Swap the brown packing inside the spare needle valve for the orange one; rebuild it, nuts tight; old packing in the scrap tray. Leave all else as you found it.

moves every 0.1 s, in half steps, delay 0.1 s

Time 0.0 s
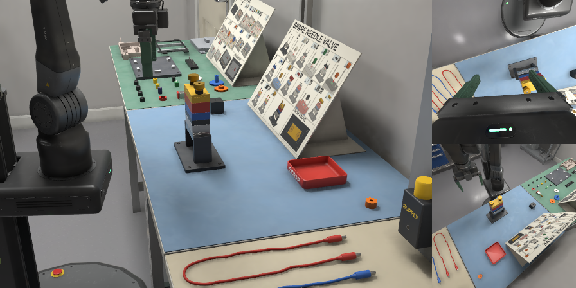C524 R463582533500600500497500600110e396521595

hold
R499500503
R498500505 B500499500
R498500507 B501497500
R497498510 B501495500
R496500512 B502494500
R493500516 B502493500
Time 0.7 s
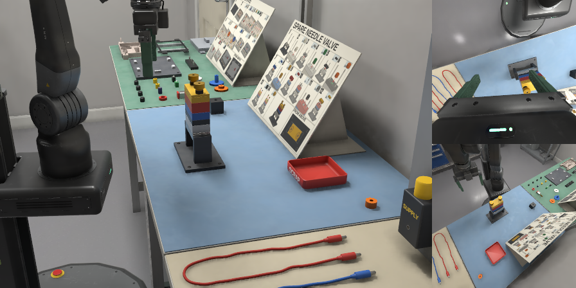C524 R464582533500600500497500600110e395521595

R494498517 B502492500
R493498520 B502490500
R494500522 B503489500
R492500524 B504488500
R493498526 B504488500
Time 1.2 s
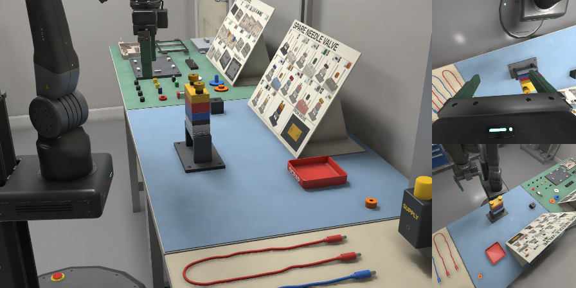C524 R463582533500600500497500600110e393521592

R491500527 B504487500
R490500530 B504486500
R490498530 B504485500
R488500530 B504484500
R489500532 B504484500
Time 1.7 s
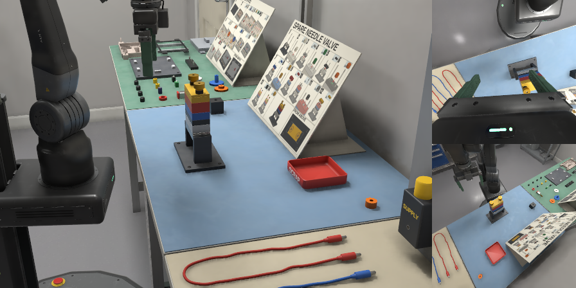C524 R463582533500600500497500600110e389521588

R489500532 B504484501
R490500534 B504484501
R489498532 B504484500
R489500532 B505484500
R489500532 B505484500
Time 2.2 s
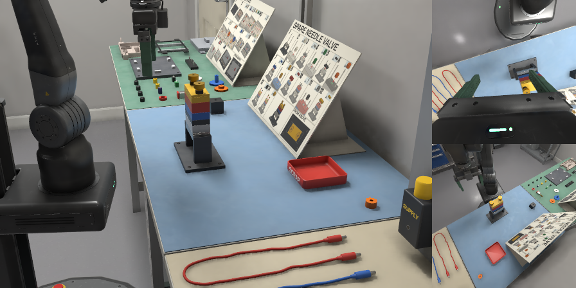C524 R463582533500600500497500600110e385521582

R491500532 B504484500
R490500530 B504485500
R492498529 B504486500
R494498528 B504487500
R491500527 B503487500
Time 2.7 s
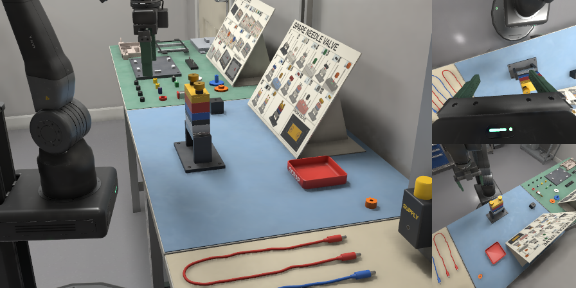C524 R463581533500600500497500600110e381522574

R492500523 B503488500
R493500520 B503489500
R495500519 B503490500
R497500519 B502492500
R495500515 B502493500
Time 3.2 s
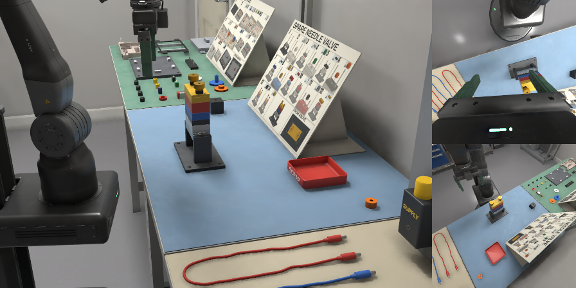C524 R463582533500600500496500600110e378523567

R496500512 B501494500
R497500510 B501495500
hold
B501499500
hold
